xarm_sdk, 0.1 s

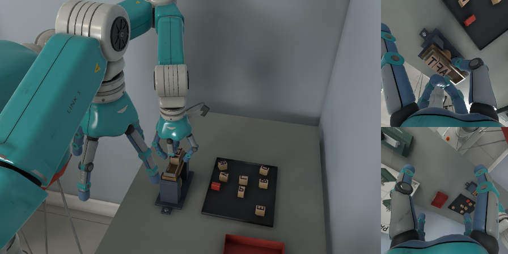R 349 66 323, 0 0 -100, 0 100 0, 126, tips 0 -73 123, 72 0 123, 0 72 123, -72 0 123. L 303 346 107, 2 1 -100, 98 22 2, 40, tips 0 27 123, 99 0 106, 0 -27 123, 17 0 87. Camera 644 -274 704, -35 73 -58, 90 44 0
right.set_servo_cartesian([348.6, 66.2, 323.3, -180.0, -0.1, -180.0])
right.set_gripper_position(850)
right.move_thumb(0.0, -72.5, 123.2)
right.move_index(72.4, 0.0, 123.3)
right.move_middle(0.0, 72.4, 123.3)
right.move_ring(-72.4, 0.0, 123.3)
left.set_servo_cartesian([302.8, 346.4, 107.4, 179.0, -0.2, 102.6])
left.set_gripper_position(268)
left.move_thumb(0.0, 26.5, 122.7)
left.move_index(98.5, 0.0, 106.4)
left.move_middle(0.0, -26.6, 122.7)
left.move_ring(16.7, 0.0, 86.9)

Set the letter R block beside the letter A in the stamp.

right.set_servo_cartesian([348.7, 66.1, 323.3, -180.0, -0.1, -180.0])
left.set_servo_cartesian([305.7, 350.2, 121.5, 178.9, -0.2, 102.5])
left.set_gripper_position(269)
left.move_index(97.8, 0.0, 105.7)
left.move_middle(0.0, -26.5, 122.8)
left.move_ring(16.6, 0.0, 86.9)
